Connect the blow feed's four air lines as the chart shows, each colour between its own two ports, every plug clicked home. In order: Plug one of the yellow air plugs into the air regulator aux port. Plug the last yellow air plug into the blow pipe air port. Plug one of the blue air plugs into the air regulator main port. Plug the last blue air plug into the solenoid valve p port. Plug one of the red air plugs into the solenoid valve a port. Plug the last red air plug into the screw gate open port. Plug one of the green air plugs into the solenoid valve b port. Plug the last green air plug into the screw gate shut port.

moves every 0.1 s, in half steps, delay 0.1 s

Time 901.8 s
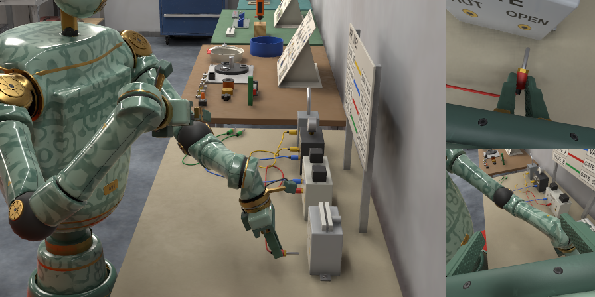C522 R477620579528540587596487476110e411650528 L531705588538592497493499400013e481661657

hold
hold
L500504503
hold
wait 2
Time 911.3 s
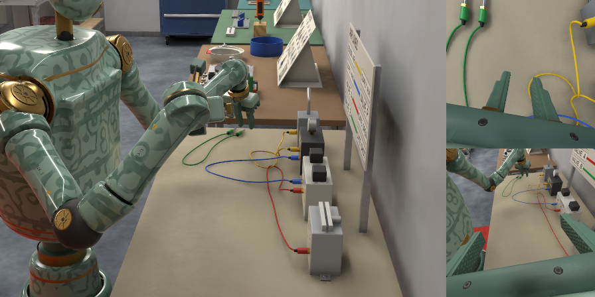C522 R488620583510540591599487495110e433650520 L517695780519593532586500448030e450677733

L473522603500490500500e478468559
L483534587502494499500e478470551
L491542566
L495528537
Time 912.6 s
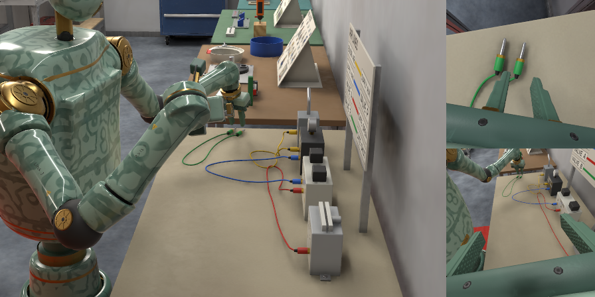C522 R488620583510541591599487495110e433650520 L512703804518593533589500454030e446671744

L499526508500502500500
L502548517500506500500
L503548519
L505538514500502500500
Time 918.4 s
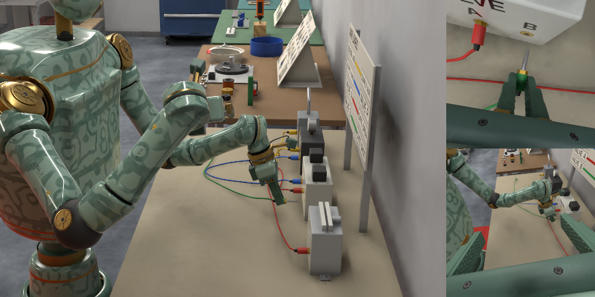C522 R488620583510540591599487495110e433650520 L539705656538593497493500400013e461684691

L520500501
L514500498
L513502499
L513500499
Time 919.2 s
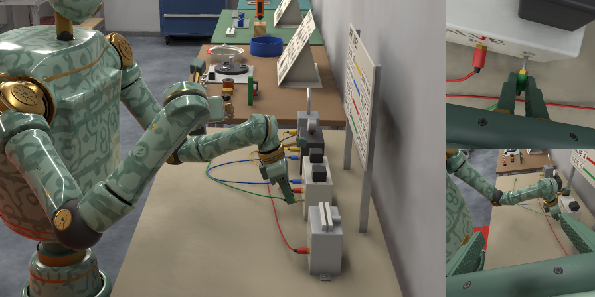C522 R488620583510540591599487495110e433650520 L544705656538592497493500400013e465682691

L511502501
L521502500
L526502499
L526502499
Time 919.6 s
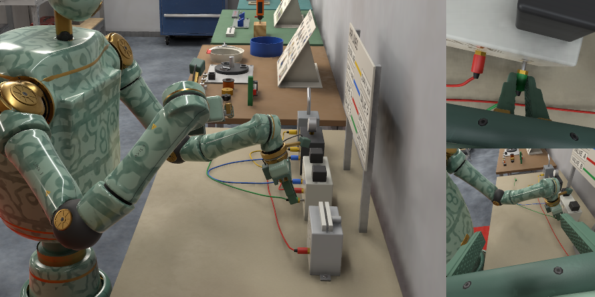C522 R488620583510540591599487495110e433650520 L547705656537593498493500400013e467680691

L521502500
L514502501
hold
hold
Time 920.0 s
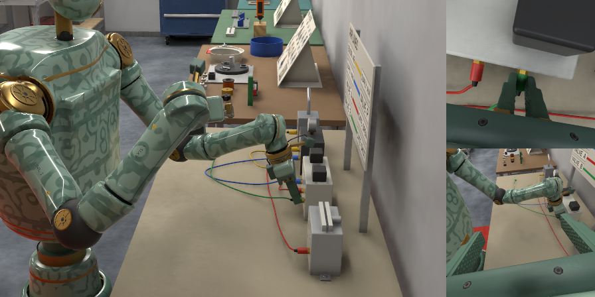C522 R488620583510540591599487495110e433650520 L549705656537593497493500400013e469679690

L516502500
L523502499
L521502500
L521502500
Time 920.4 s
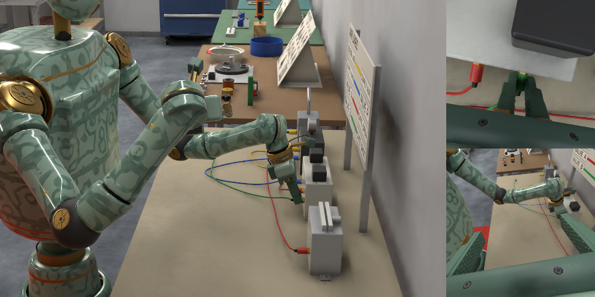C522 R487620583510540591599486495110e433650520 L549705656537593498493500400014e470678690

hold
hold
L508502501
L498502501
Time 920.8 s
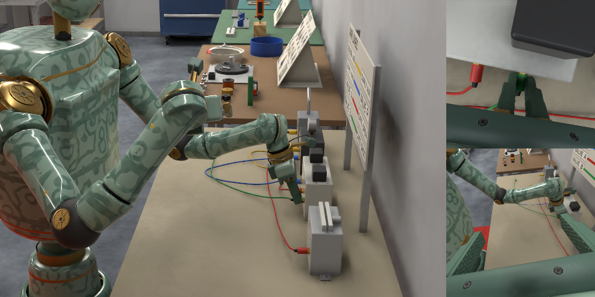C522 R488620583510540591599487495110e433650520 L549705656537593498493500400013e469679690

hold
L498502501
hold
hold
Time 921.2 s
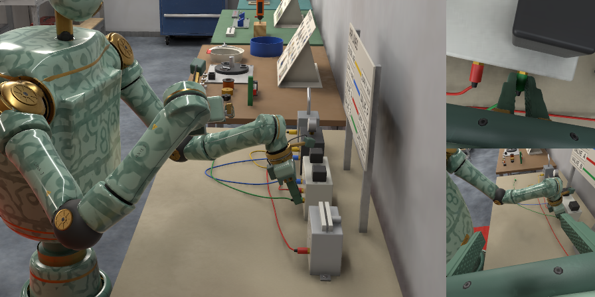C522 R488620583510540591599487495110e433650520 L549705656538592497493500400013e469679691

hold
hold
L500502500500500500516
L498496501
L487470506e500500500
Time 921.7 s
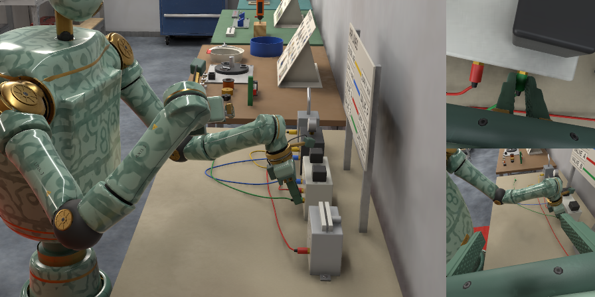C522 R488620583510540591599487495110e433650520 L549705656538592497493500400030e469679691

L473446518
L464452550
L459472581500498500500
L461488598500490500500
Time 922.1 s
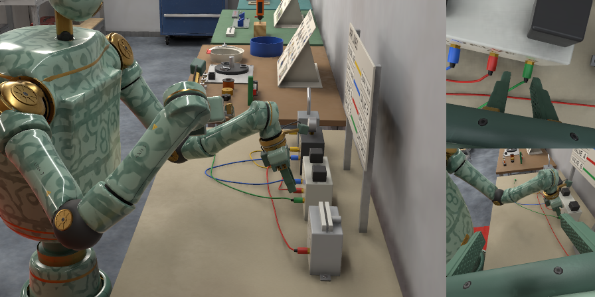C522 R488620583510540591599487495110e433650520 L543695664539592497493500400029e464682693

L465498605501482502500
L466504607501472502500
L465506608501464502500
L465506608501458502500e469512519
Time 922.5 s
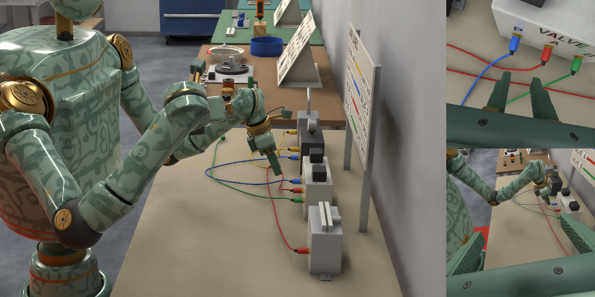C522 R488620583510540591599487495110e433650520 L535694686539592503509499400029e455687699

L463506610501456502500e475510517
L463504610501456502500e476508513
L463506607501456502500e481506511
L463506607501456502500e485504513
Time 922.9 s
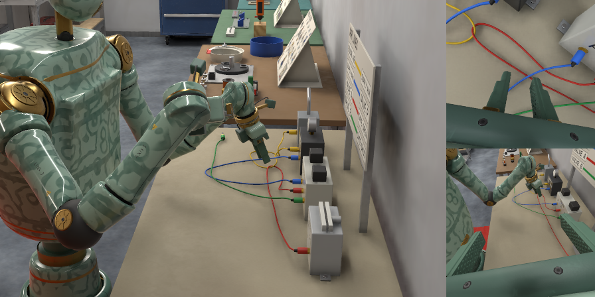C522 R488620583510540591599487495110e433650520 L528695710535592514540499409029e450688703

L462504608501456502500e489502515
L462504608501456502500
L462504608501458502500
L462504608501458502500
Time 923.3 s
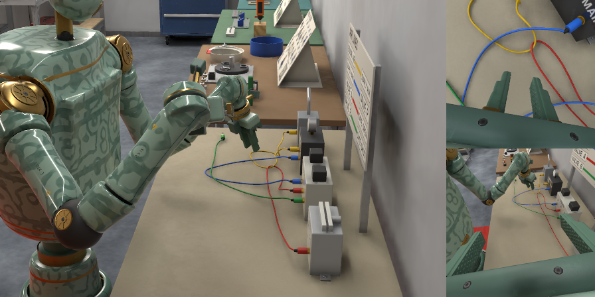C522 R488620583510540591599487495110e433650520 L519695733528593525568499427029e447689707

L462504605501456502500
L462506605501454502500e500490537
L460504607503456500500
L460504607502458499500
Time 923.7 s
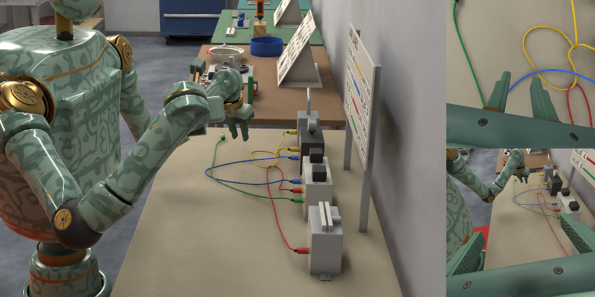C522 R488620583510540591599487495110e433650520 L511696756517593532588500452029e447687715

L462506605500458500500
L462510605500462500500e498480555
L466516601500470500500e484478564
L471528589502480499500
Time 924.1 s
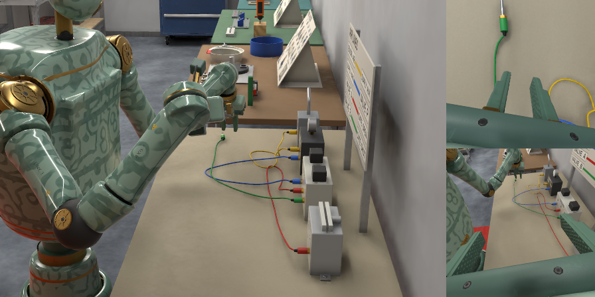C522 R488620583510540591599487495110e433650520 L503698779507593536598500480029e446682727

L481536570503490500500
L490526538
L498510513
hold
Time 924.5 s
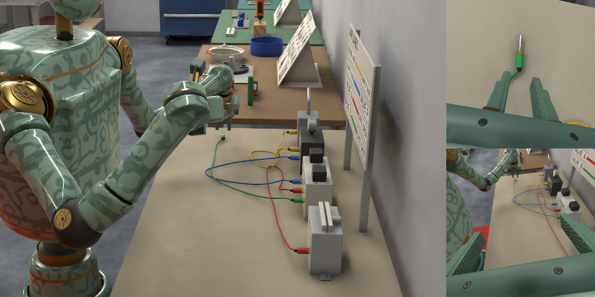C522 R488620583510541591599487495110e433650520 L500703791504593536599501487029e442680733

hold
hold
hold
L499504498
hold
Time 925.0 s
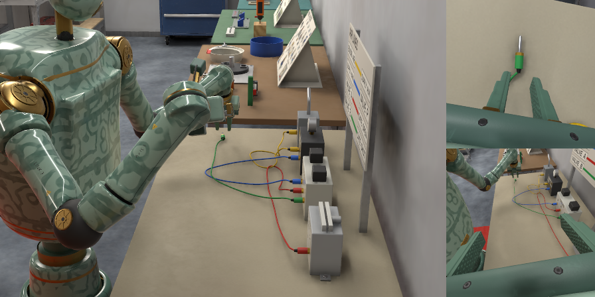C522 R488620583510541591599487495110e433650520 L500703791505593537599500486029e442680733

L499502498
hold
hold
L499524520499484498500
L499544535499470498500
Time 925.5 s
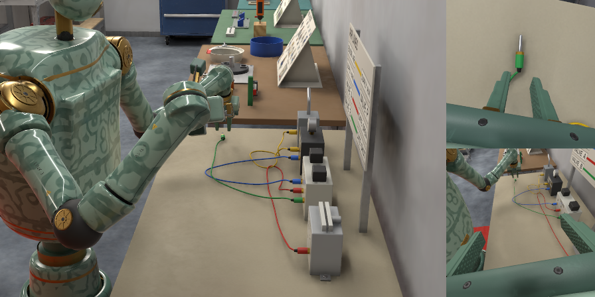C522 R488620583510540591599487495110e433650520 L500705793503593537600500491029e442680734

L499548533500476500500
L499540523502488499500
L498530515502496499500
L499522508
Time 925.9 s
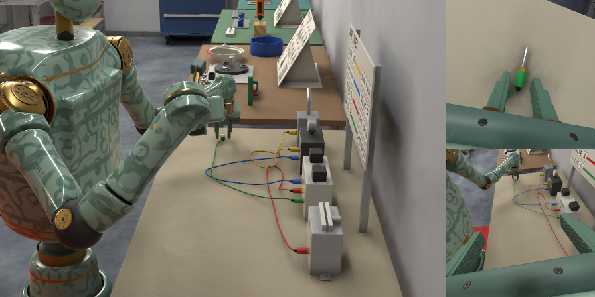C522 R488620583510540591599487495110e433650520 L499714798499593537600500503029e443678736

L498514504
hold
hold
hold
L498508501500500500470
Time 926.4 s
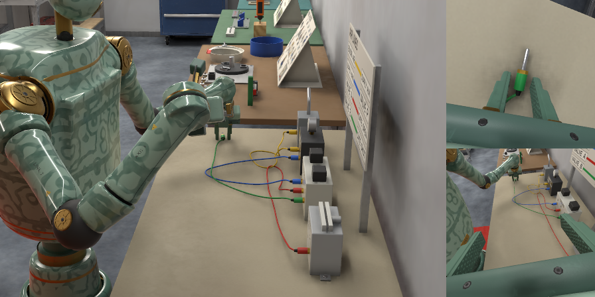C522 R488620583510540591599487495110e433650520 L499714799500593537600499503030e442678737

hold
hold
hold
L502488499
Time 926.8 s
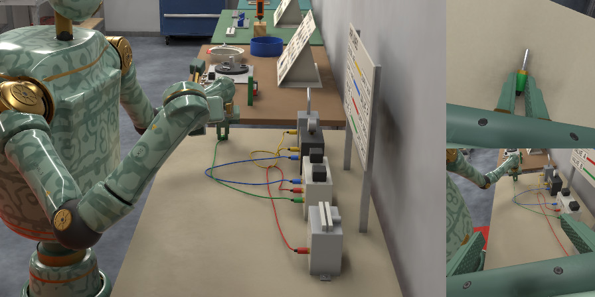C522 R488620583510540591599487495110e433650520 L499714799500593537600499503014e442678737

L502454496e514496501
L503434476500504500500
L507438441498508501500
L509456413500510503500
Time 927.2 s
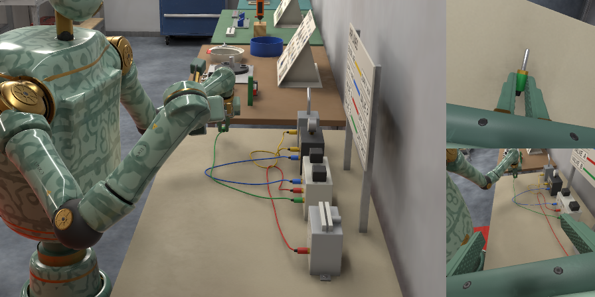C522 R488620583510541591599487495110e433650520 L500703792501593537600499500013e446680732

L511480400500516503500
L511494394500522503500e505530429
L513500393498526501500e496526432
L514502392498530501500e493524432
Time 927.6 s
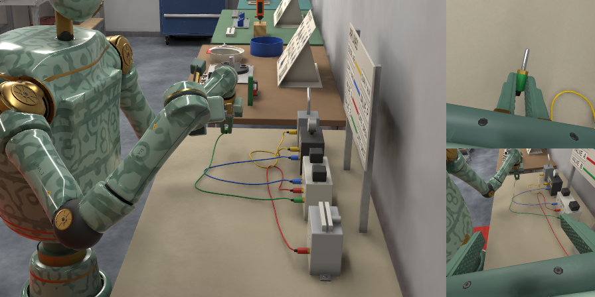C522 R488620583510541591599487495110e433650520 L503699770506593537599500484013e446686717

L514502389498530501500e492520430
L513504390498530501500e492518433
L513502393498532501500e490514437
L513502390500532500500e487512440
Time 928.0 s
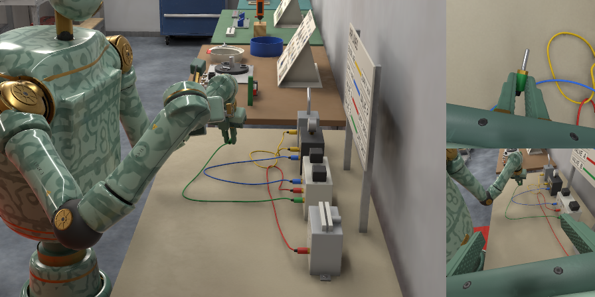C522 R488620583510541591599487495110e433650520 L506699746514593534592500461013e444690703

L513502390500530500500e487508442
L513502390498530501500e488506447
L514502389497532500500
L513504390497532500500
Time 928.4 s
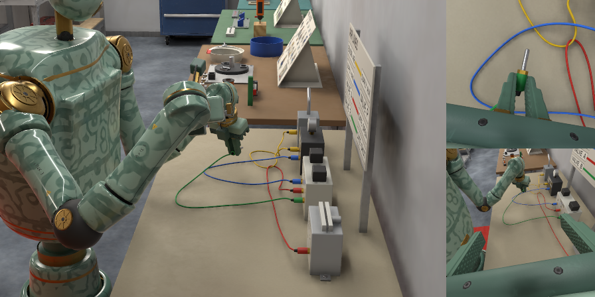C522 R488620583510541591599487495110e433650520 L509699722522593530581500441014e440692692

L512502389498530501500
L513502387500530500500e494498466
L513502390500532500500e495498476
L513504390497532500500e500498473
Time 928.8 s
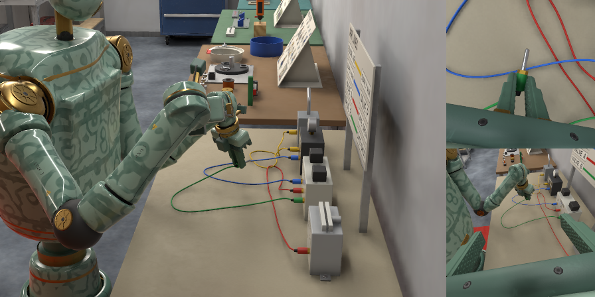C522 R488620583510541591599487495110e433650520 L512699697528593525565501424014e438692685

L513502387497532500500e506496471
L512500389498532501500e509494471
L511502392498530501500
L511502392499530498500
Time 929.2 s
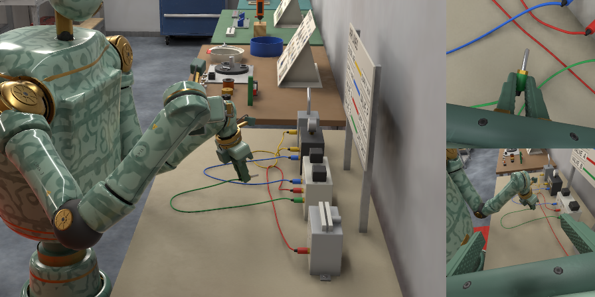C522 R488620583510541591599487495110e433650520 L515699673532593517546501411014e440691679

L512502389499532498500
L512502389497532500500e526488478
L512502389497532500500e533486479
L512500389497530500500e536484477
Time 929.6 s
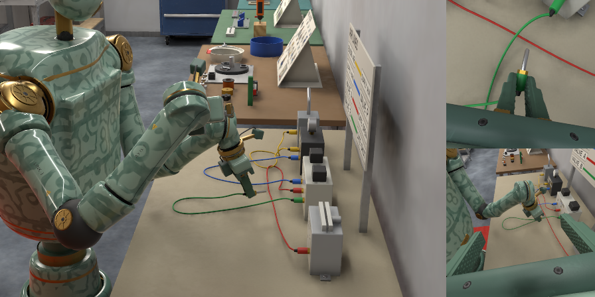C522 R488620583510541591599487495110e433650520 L518699649536593509523500403014e445688674

L512500389498530501500e539480474
L510502390500530500500
L510502390499528498500
L517504392497522500500
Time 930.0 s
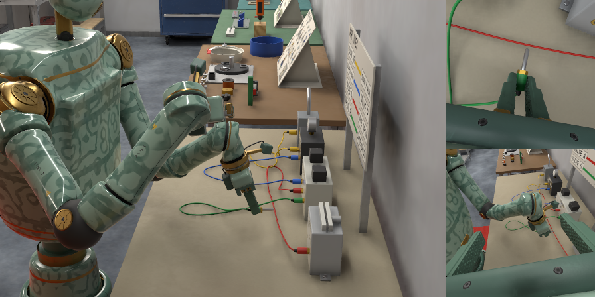C522 R488620583510541591599487495110e433650520 L520699624537593502502501400014e454683668

L528512396497516500500
L541522416497512500500
L556532448e561456494
L551530479
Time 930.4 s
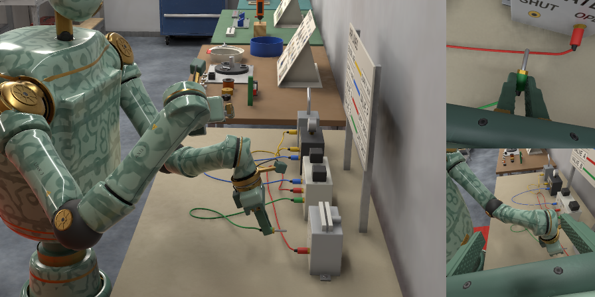C522 R488620583510541591599487495110e433650520 L529703606536593499493501400014e466673662

L527516495
hold
hold
hold
